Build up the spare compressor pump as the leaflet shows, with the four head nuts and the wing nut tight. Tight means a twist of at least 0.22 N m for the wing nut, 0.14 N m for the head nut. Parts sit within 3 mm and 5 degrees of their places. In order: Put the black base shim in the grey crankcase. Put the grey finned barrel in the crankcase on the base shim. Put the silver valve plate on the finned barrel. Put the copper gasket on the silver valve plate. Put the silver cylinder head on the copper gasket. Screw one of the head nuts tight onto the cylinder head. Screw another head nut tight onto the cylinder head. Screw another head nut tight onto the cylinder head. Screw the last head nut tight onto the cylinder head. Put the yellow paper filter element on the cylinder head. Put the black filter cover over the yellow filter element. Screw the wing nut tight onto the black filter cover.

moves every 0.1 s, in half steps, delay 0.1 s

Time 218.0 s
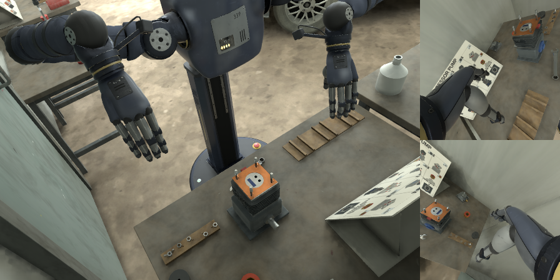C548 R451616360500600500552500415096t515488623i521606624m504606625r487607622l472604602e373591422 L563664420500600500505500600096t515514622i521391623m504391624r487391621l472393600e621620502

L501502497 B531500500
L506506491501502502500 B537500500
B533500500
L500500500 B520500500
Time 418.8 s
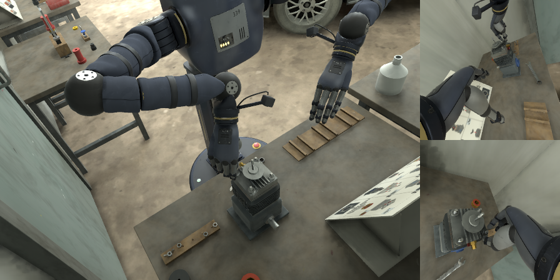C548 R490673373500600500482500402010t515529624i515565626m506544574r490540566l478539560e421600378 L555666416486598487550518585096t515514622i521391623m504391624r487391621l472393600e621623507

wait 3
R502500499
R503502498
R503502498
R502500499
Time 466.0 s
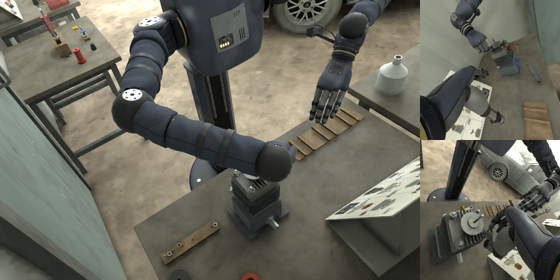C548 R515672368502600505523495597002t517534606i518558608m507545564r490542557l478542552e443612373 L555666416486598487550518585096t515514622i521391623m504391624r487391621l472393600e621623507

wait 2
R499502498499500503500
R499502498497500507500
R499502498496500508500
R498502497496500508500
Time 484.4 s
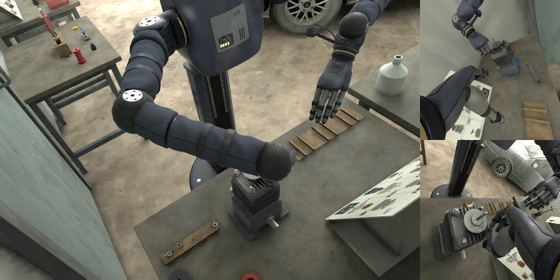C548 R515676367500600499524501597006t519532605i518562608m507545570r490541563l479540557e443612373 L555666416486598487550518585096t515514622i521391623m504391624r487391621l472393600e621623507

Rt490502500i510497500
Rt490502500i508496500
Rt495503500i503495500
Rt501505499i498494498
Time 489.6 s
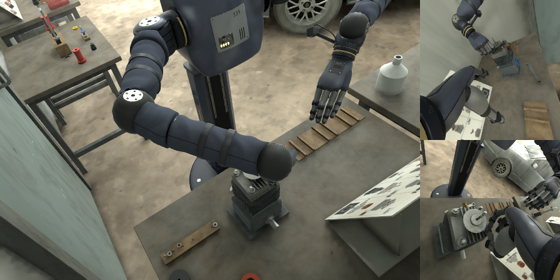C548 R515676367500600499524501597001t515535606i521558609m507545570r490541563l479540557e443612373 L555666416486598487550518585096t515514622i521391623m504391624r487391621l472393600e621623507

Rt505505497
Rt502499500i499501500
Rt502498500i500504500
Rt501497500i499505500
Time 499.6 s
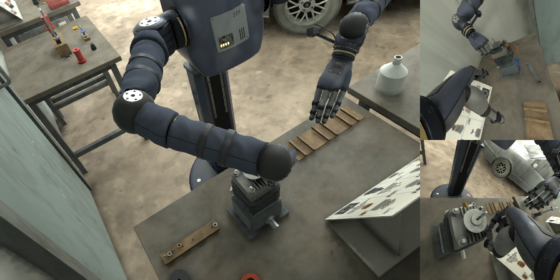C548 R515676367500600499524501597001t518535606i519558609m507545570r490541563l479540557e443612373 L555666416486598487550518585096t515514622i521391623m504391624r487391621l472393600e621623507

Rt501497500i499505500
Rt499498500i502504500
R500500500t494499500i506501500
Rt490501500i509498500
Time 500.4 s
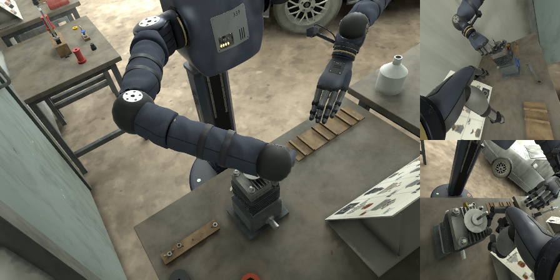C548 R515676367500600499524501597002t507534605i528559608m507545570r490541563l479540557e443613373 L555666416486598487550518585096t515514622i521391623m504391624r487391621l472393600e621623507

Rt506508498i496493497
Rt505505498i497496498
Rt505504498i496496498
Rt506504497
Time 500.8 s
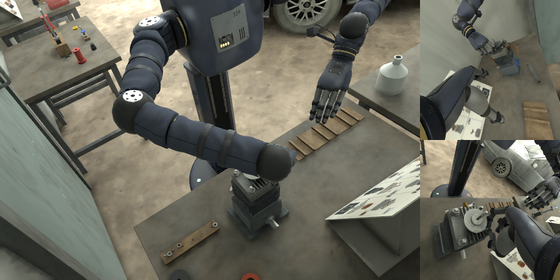C548 R515676367500600499524501597000t510537606i526556608m507545570r490541563l479540557e443613373 L555666416486598487550518585096t515514622i521391623m504391624r487391621l472393600e621623507

Rt507504497i496496497
Rt507505497i496496497
Rt506505497i496496497
Rt505505497i497495497
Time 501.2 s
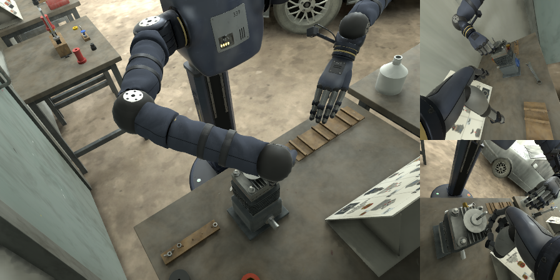C548 R515676367500600499524501597001t515535606i522558609m507545570r490541563l479540557e443613373 L555666416486598487550518585096t515514622i521391623m504391624r487391621l472393600e621623507

Rt504505497
Rt504506497
Rt502499500i499502500
Rt502497499i499505499
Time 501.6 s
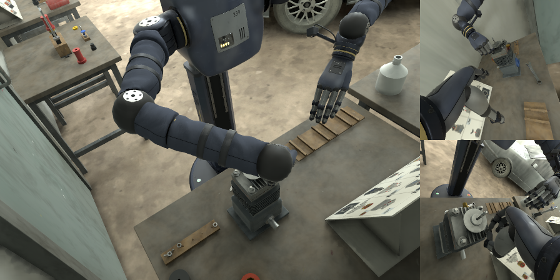C548 R515676367500600499524501597002t518535606i519558608m507545570r490541563l479540557e443613373 L555666416486598487550518585096t515514622i521391623m504391624r487391621l472393600e621623507

Rt500497500i500505500
Rt496498500i504503500
Rt491501500i508499500
Rt490502500i510496500
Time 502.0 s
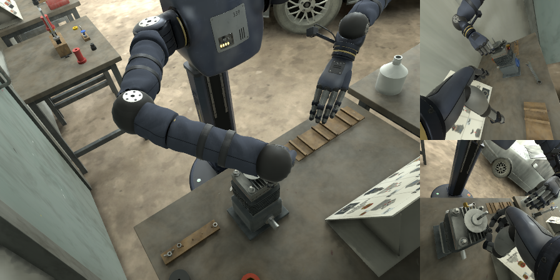C548 R515676367500600499524501597007t516532605i521563608m507545570r490541563l479540557e443613373 L555666416486598487550518585096t515514622i521391623m504391624r487391621l472393600e621623507

Rt492503500i506496500
Rt498504500i501495499
R500500500t503506499i497493498
Rt505508498i495492497
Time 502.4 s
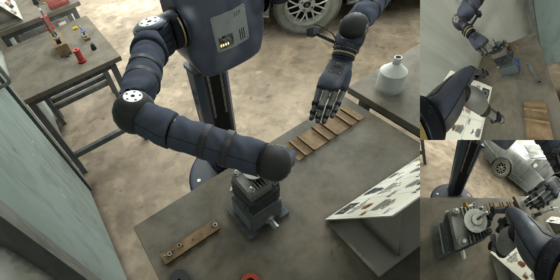C548 R515676367500600499524501597000t508536605i528557608m507545570r490541563l479540557e443613373 L555666416486598487550518585096t515514622i521391623m504391624r487391621l472393600e621623507

Rt505505499
Ri497496498
Rt506504498i497496498
Rt506504497i496496497
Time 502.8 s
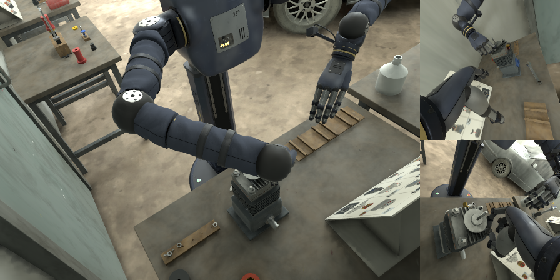C548 R515676367500600499524501597000t510537606i526556608m507545570r490541563l479540557e443613373 L555666416486598487550518585096t515514622i521391623m504391624r487391621l472393600e621623507

Rt507504497i496496497
Rt507505497i496496497
Rt506505497i497495497
Rt505505497i497495497
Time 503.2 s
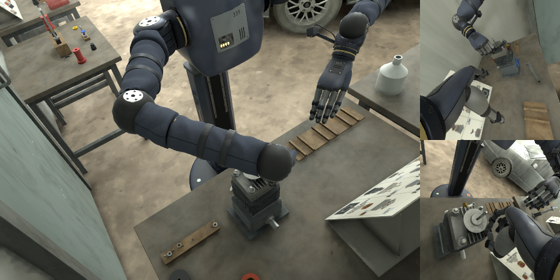C548 R515676367500600499524501597001t516535606i521558608m507545570r490541563l479540557e443613373 L555666416486598487550518585096t515514622i521391623m504391624r487391621l472393600e621623507

hold
Rt502499500i498501500
Rt502498500i499504500
Rt501497499i500505500
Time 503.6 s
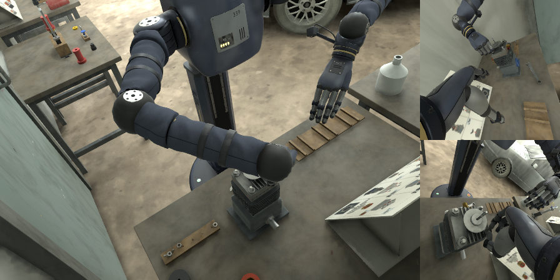C548 R515676367500600499524501597002t519534606i518559608m507545570r490541563l479540557e443613373 L555666416486598487550518585096t515514622i521391623m504391624r487391621l472393600e621623507

Rt498498500i503504500
Rt493500500i507501500
Rt489502500i509497500
Rt490502500i508496500
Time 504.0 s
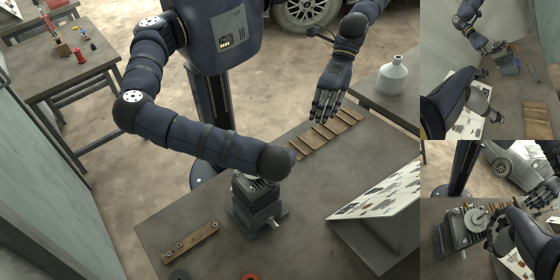C548 R515676367500600499524501597006t514532606i523563608m507545570r490541563l479540557e443613373 L555666416486598487550518585096t515514622i521391623m504391624r487391621l472393600e621623507

Rt495503500i503495500
Rt502505499i499494498
Rt505508498i495492497
Rt506506499
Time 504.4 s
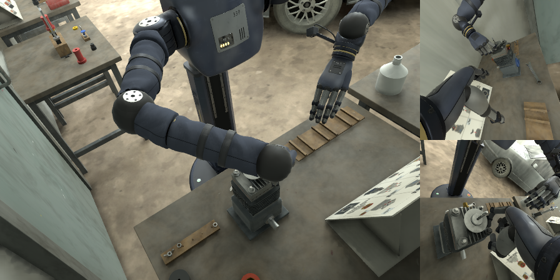C548 R515676367500600499524501597000t509537605i527556607m507545570r490541563l479540557e443613373 L555666416486598487550518585096t515514622i521391623m504391624r487391621l472393600e621623507

hold
Rt506504498i497496498
Ri496496497
Rt506504497i496496497
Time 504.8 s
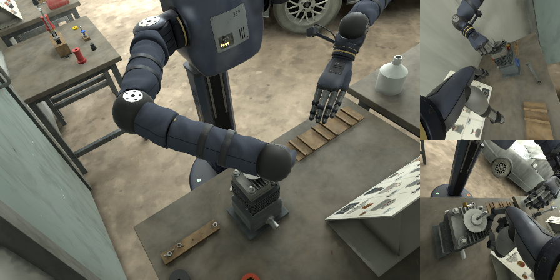C548 R515676367500600499524501597000t511536606i526556608m507545570r490541563l479540557e443613373 L555666416486598487550518585096t515514622i521391623m504391624r487391621l472393600e621623507

Rt506505497i496496497
Rt506505497i496495497
Rt506505497
hold
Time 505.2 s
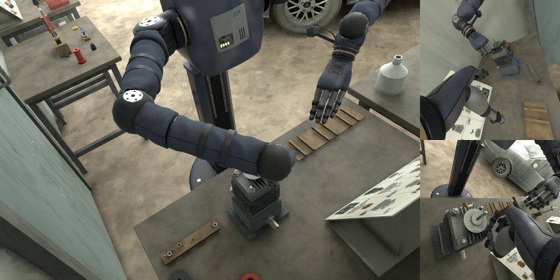C548 R515676367500600499524501597001t516535606i520558608m507545570r490541563l479540557e443613373 L555666416486598487550518585096t515514622i521391623m504391624r487391621l472393600e621623507

Rt502499500i499500500
Rt502499499i499503500
Rt502497499i499505500
Rt499498500i501505500
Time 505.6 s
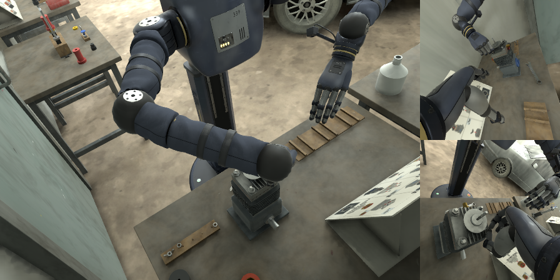C548 R515676367500600499524501597003t519534605i518560608m507545570r490541563l479540557e443613373 L555666416486598487550518585096t515514622i521391623m504391624r487391621l472393600e621623507

R500500500t494499500i505502500
Rt491501500i509498500
Rt490502500i509496500
Rt493503500i505496499
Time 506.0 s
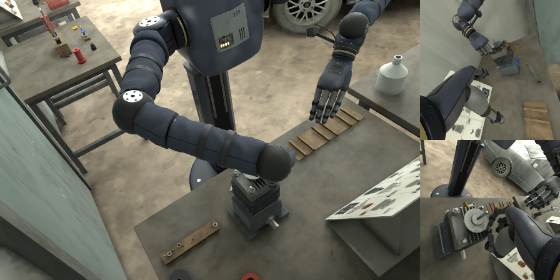C548 R515676367500600499524501597005t512533605i525562608m507545570r490541563l479540557e443613373 L555666416486598487550518585096t515514622i521391623m504391624r487391621l472393600e621623507

Rt499505500i500495499
Rt504507499i497493498
Rt505507498i495492498
Rt505504499i496495499
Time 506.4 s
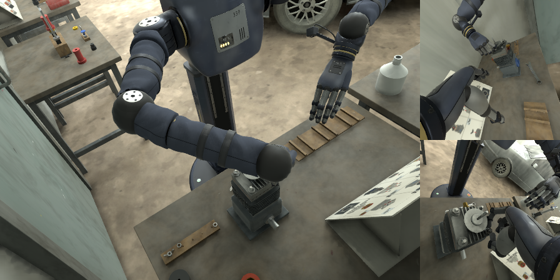C548 R515676367500600499524501597000t509537606i527556607m507545570r490541563l479540557e443613373 L555666416486598487550518585096t515514622i521391623m504391624r487391621l472393600e621623507

Rt506504498
Ri497496497
Rt506505497i497496497
Rt506505497i496496497
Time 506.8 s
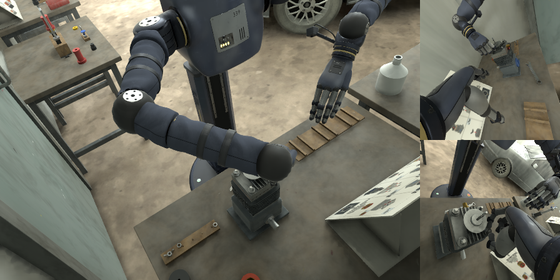C548 R515676367500600499524501597000t512536607i525557609m507545570r490541563l479540557e443613373 L555666416486598487550518585096t515514622i521391623m504391624r487391621l472393600e621623507

Rt506505497
Rt506505497i497495497
Ri498495497
hold
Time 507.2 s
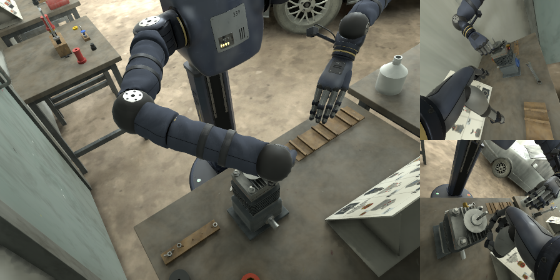C548 R515676367500600499524501597001t517535606i520558609m507545570r490541563l479540557e443613373 L555666416486598487550518585096t515514622i521391623m504391624r487391621l472393600e621623507

Rt502499499i499502499
Rt502498499i499505499
Rt501497500i500505500
R500500500t497498500i503503500
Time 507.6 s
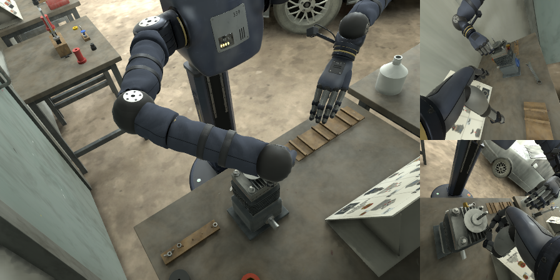C548 R515676367500600499524501597004t519533605i518561607m507545570r490541563l479540557e443613373 L555666416486598487550518585096t515514622i521391623m504391624r487391621l472393600e621623507

Rt492500500i507500500
Rt489502500i509497500
Rt491503500i507496500
Rt497504500i503495500
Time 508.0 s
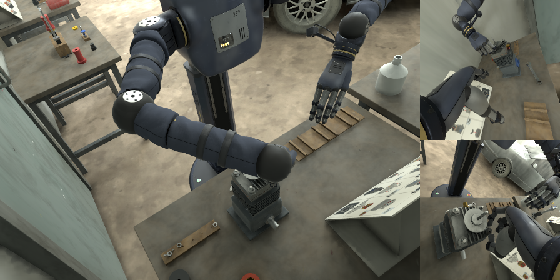C548 R515676367500600499524501597004t510533605i527561608m507545570r490541563l479540557e443613373 L555666416486598487550518585096t515514622i521391623m504391624r487391621l472393600e621623507

Rt503506499i498493499
Rt505507499i495492498
Rt505505499
hold
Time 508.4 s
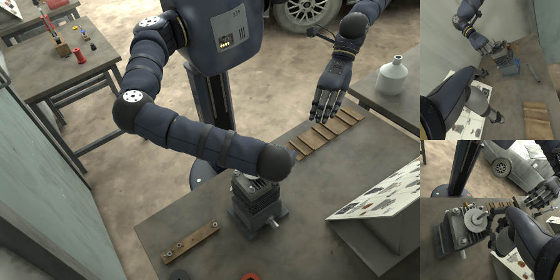C548 R515676367500600499524501597000t509537606i526556608m507545570r490541563l479540557e443613373 L555666416486598487550518585096t515514622i521391623m504391624r487391621l472393600e621623507

Rt506504498i497496497
Rt506504497i496496497
Rt507504497
Rt506504497i496496497
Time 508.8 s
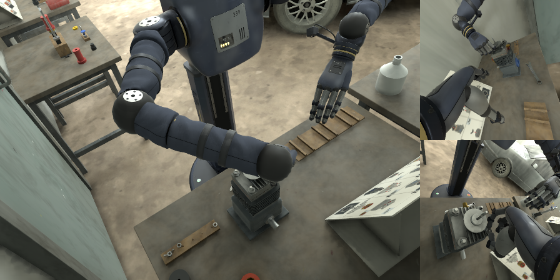C548 R515676367500600499524501597000t513536606i524557609m507545570r490541563l479540557e443613373 L555666416486598487550518585096t515514622i521391623m504391624r487391621l472393600e621623507

Rt506505497i497495497
Rt505505497i497495497
Rt505505497
Rt502499500i498501499
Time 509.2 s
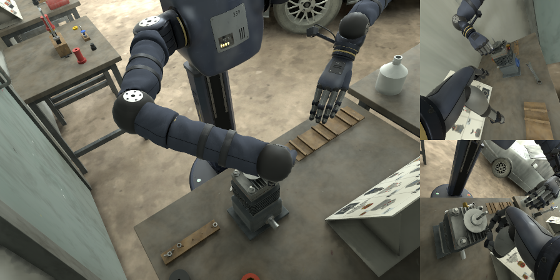C548 R515676367500600499524501597001t517535606i519558609m507545570r490541563l479540557e443613373 L555666416486598487550518585096t515514622i521391623m504391624r487391621l472393600e621623507

Rt502498499i499504499
Rt501497500i499505500
Rt499498500i502504500
Rt494500500i506501500
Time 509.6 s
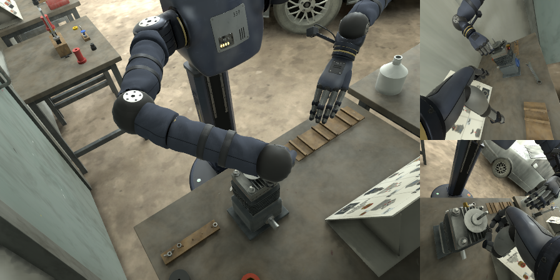C548 R515676367500600499524501597006t519532605i518562608m507545570r490541563l479540557e443613373 L555666416486598487550518585096t515514622i521391623m504391624r487391621l472393600e621623507

Rt490501500i510498500
Rt490502500i509496500
R500500500t494503500i504495500
Rt500505500i499494499
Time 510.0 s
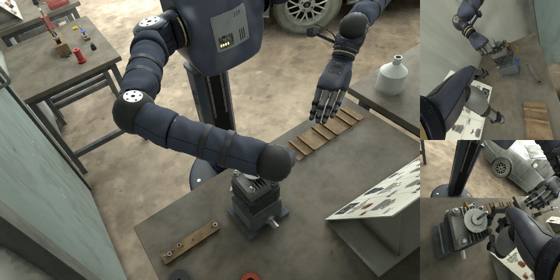C548 R515676367500600499524501597004t508533605i529560608m507545570r490541563l479540557e443613373 L555666416486598487550518585096t515514622i521391623m504391624r487391621l472393600e621623507

Rt504507499i495492498
Rt505507498i495493497
Rt505504498i497496498
Rt506504498
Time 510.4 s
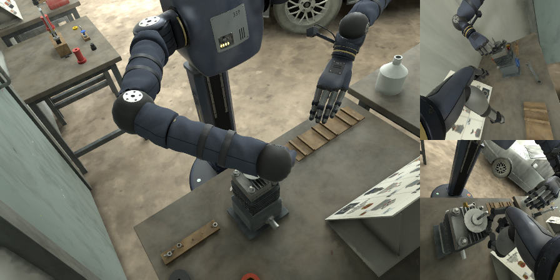C548 R515676367500600499524501597000t509537606i526556608m507545570r490541563l479540557e443613373 L555666416486598487550518585096t515514622i521391623m504391624r487391621l472393600e621623507

Ri497496498
Rt506504497i496496497
Rt506505497i496496497
Rt506505497i496496497
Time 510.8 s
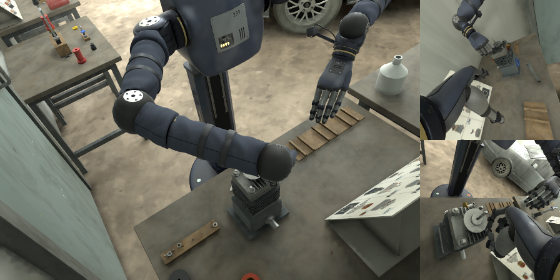C548 R515676367500600499524501597001t513535606i523557608m507545570r490541563l479540557e443613373 L555666416486598487550518585096t515514622i521391623m504391624r487391621l472393600e621623507

Rt506505497i497495497
Ri498495497
hold
Rt502499500i499502500
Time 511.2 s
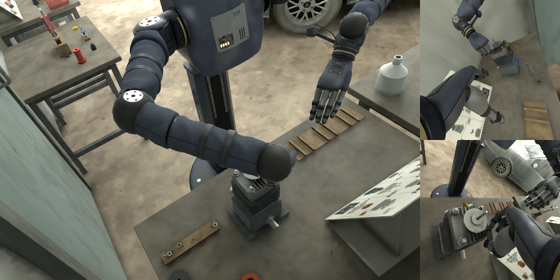C548 R515676367500600499524501597001t518535606i519558608m507545570r490541563l479540557e443613373 L555666416486598487550518585096t515514622i521391623m504391624r487391621l472393600e621623507

Rt502497500i499505500
Rt500497500i500505500
Rt496498500i504503500
Rt491501500i508499500
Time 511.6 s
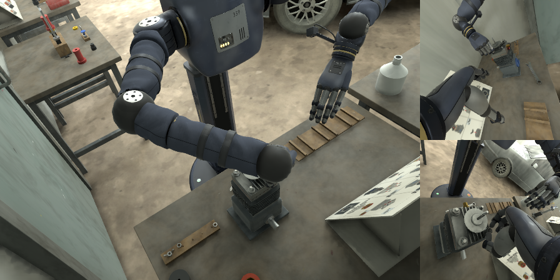C548 R515676367500600499524501597007t519532606i519563608m507545570r490541563l479540557e443613373 L555666416486598487550518585096t515514622i521391623m504391624r487391621l472393600e621623507

Rt490502500i510496500
Rt492503500i506496500
Rt498504499i501495499
Rt503507499i497493498
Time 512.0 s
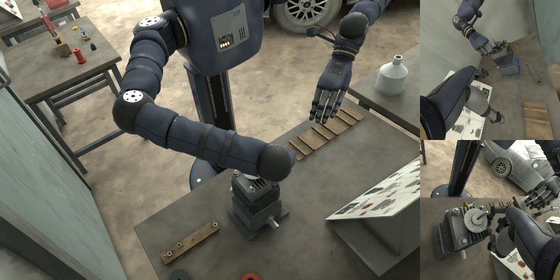C548 R515676367500600499524501597002t508534606i529559608m507545570r490541563l479540557e443613373 L555666416486598487550518585096t515514622i521391623m504391624r487391621l472393600e621623507

Rt505508498i495492497
Rt505505499i496495498
hold
Rt506504498
